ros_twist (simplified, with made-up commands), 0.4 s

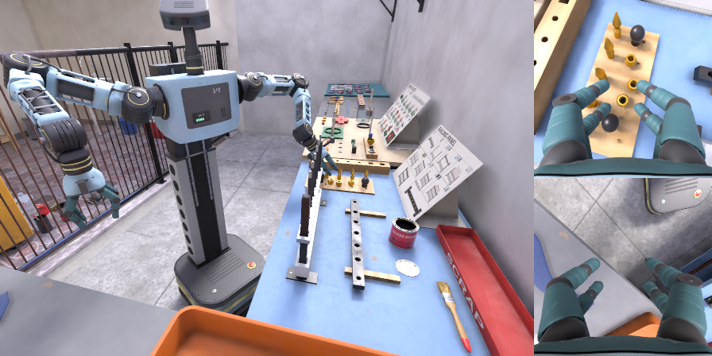R 272 -458 222, 0 0 -100, 18 98 0, 59, tips 19 -38 131, 19 37 131, -19 37 131, -19 -37 131. L 392 429 90, 42 45 -79, 74 -68 0, 34, tips 19 25 131, 19 -25 131, -19 -25 131, -19 25 132. Base. Camera 992 -494 618, -66 58 -47, 67 74 -3

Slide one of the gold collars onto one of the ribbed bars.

right_twist: {linear: {x: 0.000, y: 0.000, z: 0.000}, angular: {x: 0.00, y: 0.00, z: 0.00}}
right_gripper: {position: 0.059}
right_thumb: {thumb_x: 0.000, thumb_y: 0.000, thumb_z: 0.000}
right_index: {index_x: 0.000, index_y: 0.000, index_z: 0.000}
right_middle: {middle_x: 0.000, middle_y: 0.000, middle_z: 0.000}
right_ring: {ring_x: 0.000, ring_y: 0.000, ring_z: 0.000}
left_twist: {linear: {x: -0.001, y: 0.000, z: -0.002}, angular: {x: 0.00, y: 0.00, z: 0.00}}
left_gripper: {position: 0.035}
left_thumb: {thumb_x: 0.000, thumb_y: 0.000, thumb_z: 0.000}
left_index: {index_x: 0.000, index_y: 0.000, index_z: 0.000}
left_middle: {middle_x: 0.000, middle_y: 0.000, middle_z: 0.000}
left_ring: {ring_x: 0.000, ring_y: 0.000, ring_z: 0.000}
cmd_vel: {linear: {x: 0.000, y: 0.000}, angular: {z: 0.000}}
